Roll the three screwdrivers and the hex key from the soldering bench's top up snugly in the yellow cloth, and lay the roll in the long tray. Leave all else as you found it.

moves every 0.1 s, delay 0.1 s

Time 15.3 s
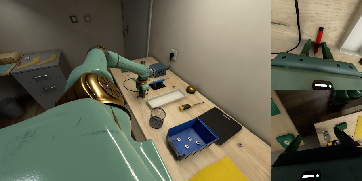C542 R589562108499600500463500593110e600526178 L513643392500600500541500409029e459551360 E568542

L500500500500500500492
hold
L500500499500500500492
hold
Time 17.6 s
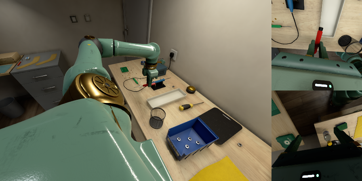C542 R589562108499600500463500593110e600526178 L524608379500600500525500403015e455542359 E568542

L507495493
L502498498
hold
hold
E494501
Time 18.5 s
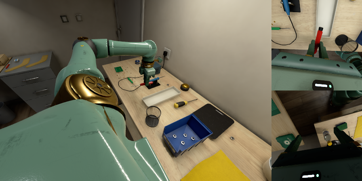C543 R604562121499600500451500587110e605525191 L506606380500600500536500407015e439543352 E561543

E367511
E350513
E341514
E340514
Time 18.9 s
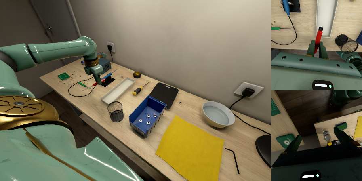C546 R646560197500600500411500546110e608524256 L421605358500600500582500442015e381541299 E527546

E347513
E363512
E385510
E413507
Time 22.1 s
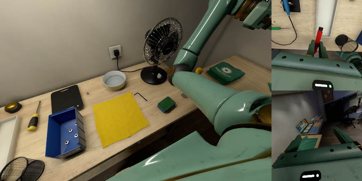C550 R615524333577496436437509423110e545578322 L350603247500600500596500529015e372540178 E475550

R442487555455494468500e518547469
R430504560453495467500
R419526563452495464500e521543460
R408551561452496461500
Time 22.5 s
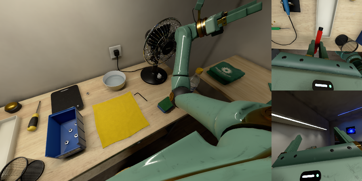C550 R587523358562427472442483420110e552598307 L350603247500600500596500529015e372540178 E475550

R398575555452495456500e529534453
R389582546455491451500
R394566535465487452500
R408541525475486458500e533496498
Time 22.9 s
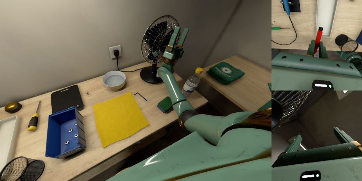C550 R542553380501407536435472429110e564608292 L350603247500600500596500529015e372540179 E475550

R416536519478486462500
R424542515479487464500
R436548508479489465500
R449556502478491466500
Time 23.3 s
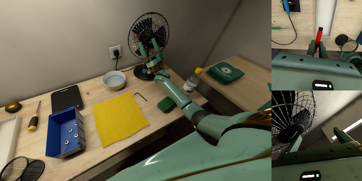C550 R508567387446436555437487423106e576604295 L350604247500600500596500529015e372540179 E475550

R463561505477494469500
R470553506476496474500
R473538505474497481500
R474527502472498486500e505478525
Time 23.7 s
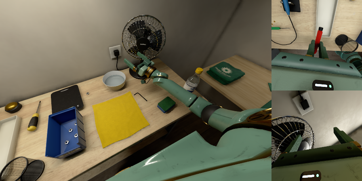C550 R492592387425485564437487424110e583597300 L350603247500600500596500529015e372540178 E475550

R477519497472498488500
R479519490472497488500e498478524
R484519485474497486500
R488520479475497484500
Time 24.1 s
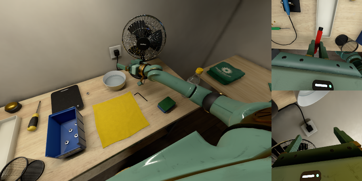C550 R482601385424525560435467431110e582589310 L350603247500600500596500529015e372540178 E475550

R495520475477497483500
R501519472479496482500e498478518
R506517471480496481500
R511514470482496481500
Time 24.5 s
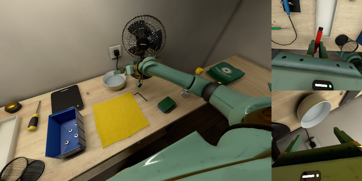C550 R481610374433561542429463440110e581580317 L350603247500600500596500529015e372540178 E475550

R516512470484496481500e498479513
R519509472486496480500
R522506475488495481500
R523504476490495482500
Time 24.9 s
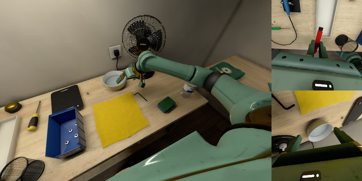C550 R488615361453586522422472444110e581572322 L350603247500600500596500529015e372540178 E475550

R524502479492496483500
R524500482493496484500
R524498485493496485500
R522497488495496486500
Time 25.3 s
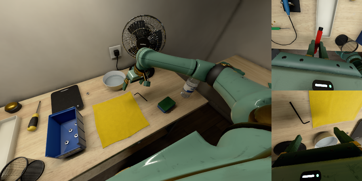C550 R499616352475596509420485442110e581566324 L350603247500600500596500529015e372540178 E475550

R519496490496496488500
R517495491496497489500
R515495493497497491500
R512496495498497493500
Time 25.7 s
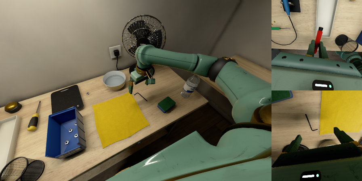C550 R507615348493600502422495438110e581562326 L350603247500600500596500529015e372540178 E475550

R510497496499498495500
R507498497499499496500
R504498499
hold
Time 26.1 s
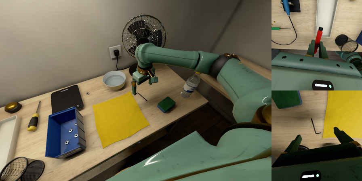C550 R511614346500600500423500436110e581560326 L350603247500600500596500529015e372540178 E475550

hold
hold
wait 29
R501508502500500499482
R502518505500500499460
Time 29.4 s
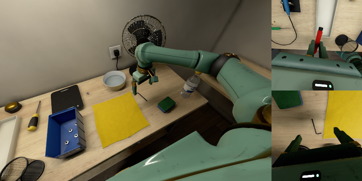C550 R511614347500600500423500436108e581561326 L350603247500600500596500529015e372540178 E475550

R502528508500500500462
R503535510500500500467
R503537508
R503535505501500500494
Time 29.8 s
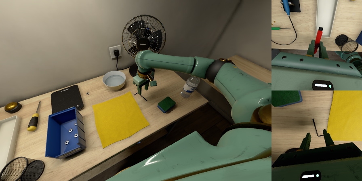C550 R512627350501600499423500436036e579568324 L350603247500600500596500529015e372540178 E475550

R502527503
R500520501
R500510501
R500503500
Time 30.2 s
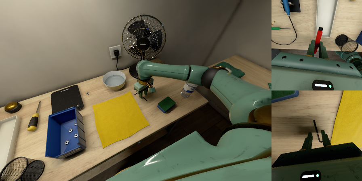C550 R513638351501600500423501436030e578572323 L350603247500600500596500529015e372540178 E475550

hold
hold
hold
R500502500500500501500
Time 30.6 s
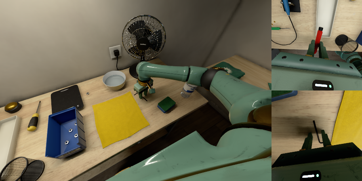C550 R513639352501600500423501436030e578572322 L350603247500600500596500529015e372540178 E475550

R499503501
R499503501
R499502500
R500502500
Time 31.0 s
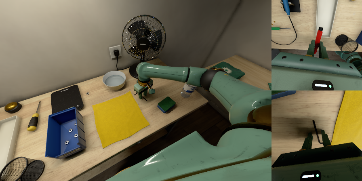C550 R513640352500600500423500436030e578573322 L350603247500600500596500529015e372540178 E475550

R500502500
R500502500
R499502500
hold
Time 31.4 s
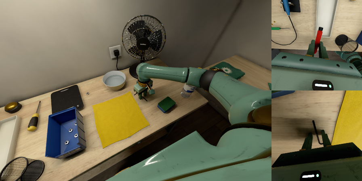C550 R512641352500600500423500436030e577574322 L350603247500600500596500529015e372540178 E475550

R500500500
hold
hold
hold
hold
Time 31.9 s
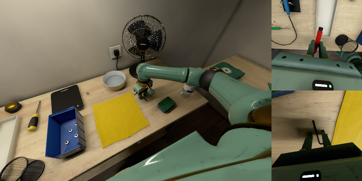C550 R512641352500600500423500436030e577574322 L350603247500600500596500529015e372540178 E475550

hold
hold
R499499500500500500470
hold
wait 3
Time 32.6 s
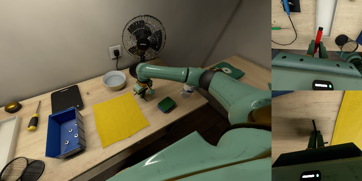C550 R512641352500600500423500436005e577574322 L350603247500600500596500529015e372540178 E475550

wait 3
R500489499500497500500
R499479498500494500500
R498479496500491500500
R497484495499488500500
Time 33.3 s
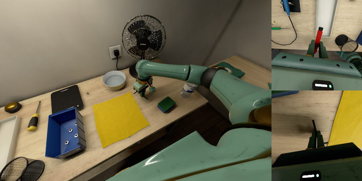C550 R511634351500600500429500430005e578571323 L350603247500600500596500529015e372540178 E475550

R494488493499485500500
R491491491500484500500
R489494489500484500500
R488495488500484500500
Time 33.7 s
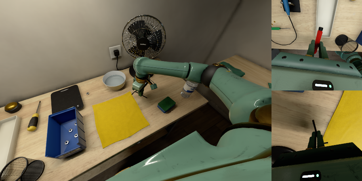C550 R508630348500600500447500415005e576570324 L350603247500600500596500529015e372540178 E475550

R486495487500483500500
R485496487500483500500
R485497487500484500500
R485497487500484500500
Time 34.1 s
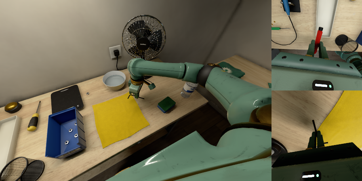C550 R501628342500600500470500404005e572570325 L350603247500600500596500529015e372540178 E475550

R485498488500483500500
R486499488500483500500
R486500489500484500500
R487501490500484500500
